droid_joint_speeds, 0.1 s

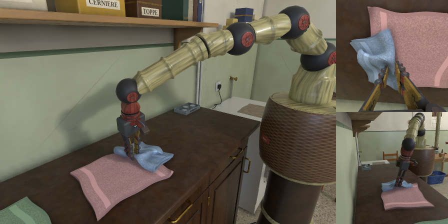R joints -13 54 38 24 -17 65 70, 818 110 55, 3 -26 -97, 77 63 -14, 20. Torso joints 468. Camera 736 820 493, -7 -93 -36, -100 8 -1

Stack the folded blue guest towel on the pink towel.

[0.00, 0.00, 0.00, 0.00, 0.00, 0.00, 0.00, 0.67, 0.000]
